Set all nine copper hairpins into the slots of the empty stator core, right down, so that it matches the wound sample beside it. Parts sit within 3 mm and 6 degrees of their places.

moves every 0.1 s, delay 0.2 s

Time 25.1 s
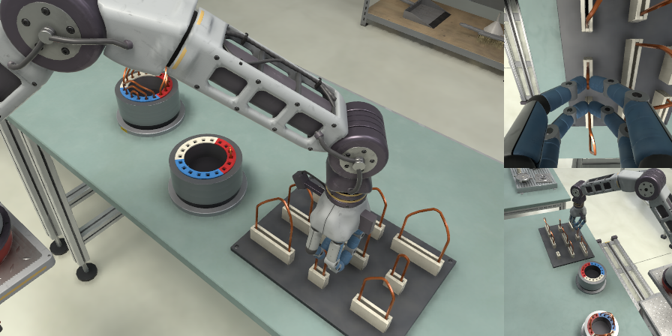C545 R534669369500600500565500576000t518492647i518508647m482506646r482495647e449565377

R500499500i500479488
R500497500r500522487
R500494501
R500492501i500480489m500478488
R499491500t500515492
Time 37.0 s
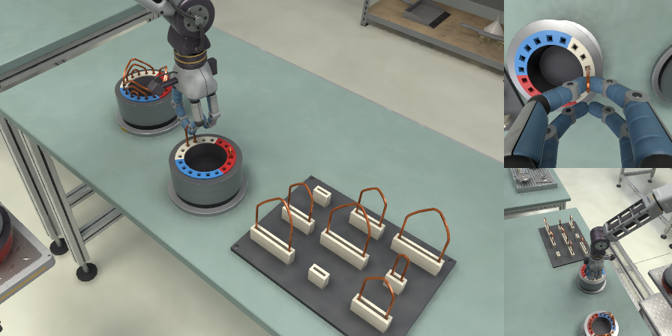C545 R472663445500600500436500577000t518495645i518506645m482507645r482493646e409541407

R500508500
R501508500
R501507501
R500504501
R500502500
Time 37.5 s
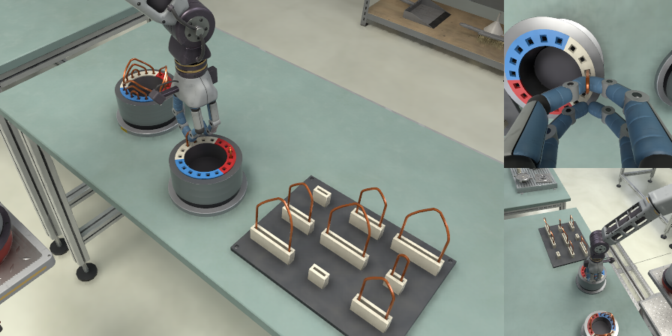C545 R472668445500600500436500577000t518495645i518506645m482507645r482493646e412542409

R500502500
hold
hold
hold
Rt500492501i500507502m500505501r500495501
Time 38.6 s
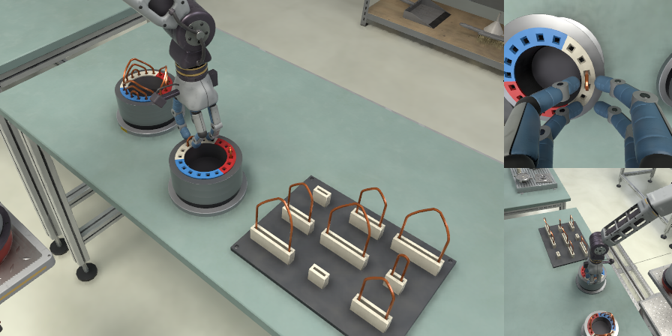C545 R472670445500600500436500577019t518482646i518517647m482516647r482484647e413543409

hold
hold
R500498500
R500496499
R500493499
R500490500
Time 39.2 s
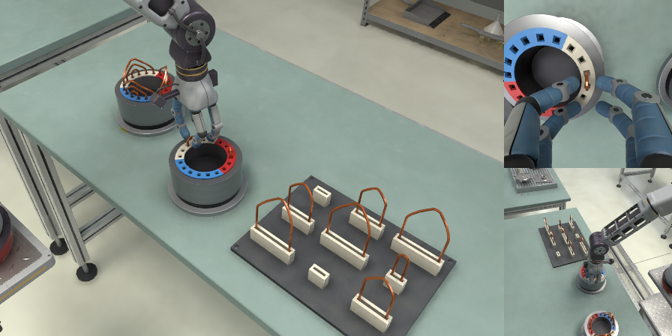C545 R472669445500600500436500577019t518483646i518518647m482517647r482483647e412543409

R502486500500502500500
R503484498500504500500
R505484496500506500500
R507484496500509500500
R510484494500513500500
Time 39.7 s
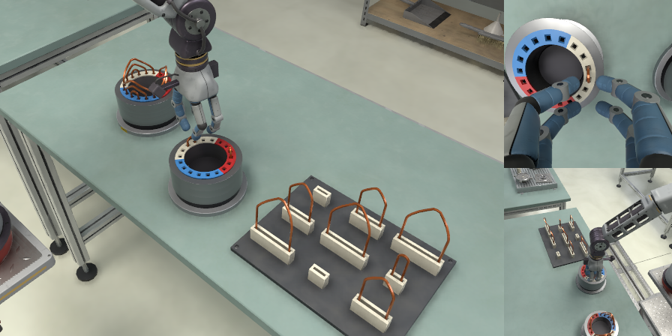C545 R473663445500600500439500579019t518483646i518518647m482517647r482483647e410541407

R512485492500515501500
R513486492500516500500
R513488492500517500500
R512491492500517500500
R512496491500516500500
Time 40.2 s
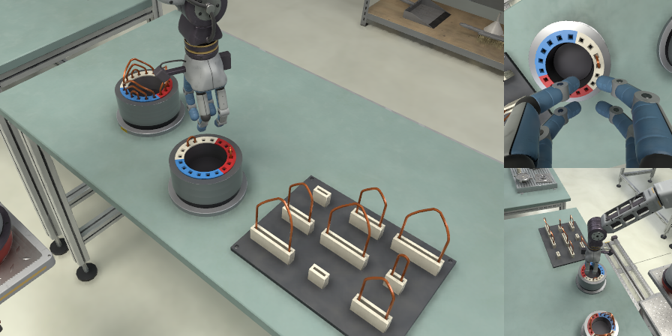C545 R478655441500600500459500591019t518483646i518518647m482517647r482483647e409540404

R512498491500516500500
R511500491500516500500
R509500493500514500500
R507499495500511500500
R506500496500507500500
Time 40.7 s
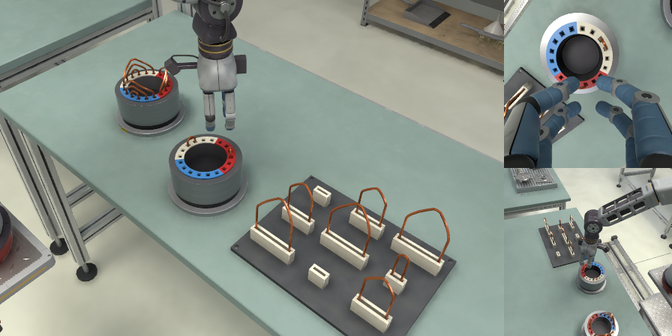C545 R484652437500600500489500599019t518483646i518518647m482517647r482483647e411541402

R504500497500504500500
R501500499500502500500
R500500500
hold
hold
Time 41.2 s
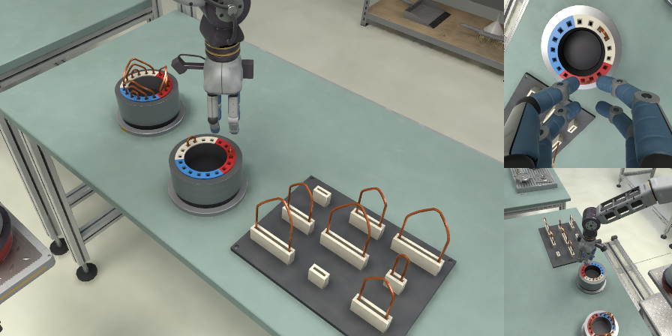C545 R487652435500600500502500600019t518483646i518518647m482517647r482483647e413541402

B500497500
B500487500
B500472501
B500458501
B500448501
B500442501
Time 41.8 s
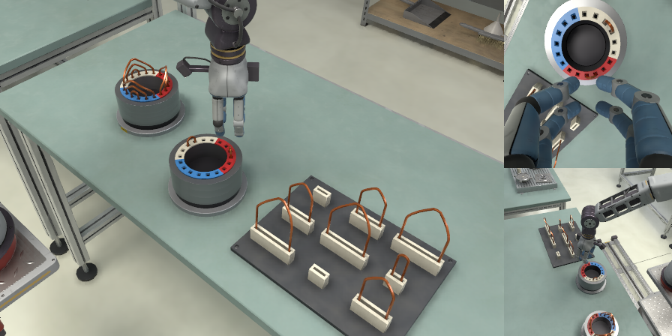C545 R490652433500600500502500600019t518483646i518518647m482517647r482483647e417541398

B500439501
B500441501
B500446502
B500455502
B500466501
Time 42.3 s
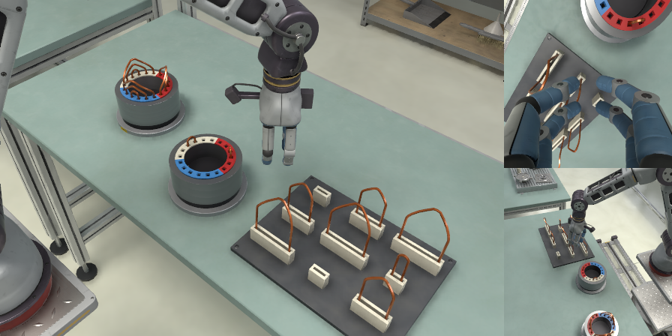C545 R514652412500600500501500600019t518483646i518518647m482517647r482483647e440541379

B500481500
hold
hold
hold
hold
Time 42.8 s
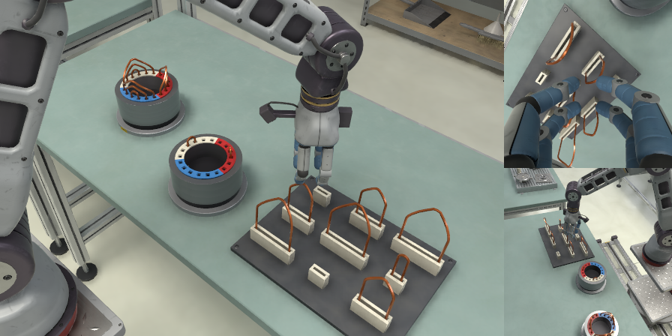C545 R525652402500600500501500600019t518483646i518518647m482517647r482483647e451541369

hold
R502500498500501500500
R505500496500502500500
R509500492500504500500
R513500489500506500500
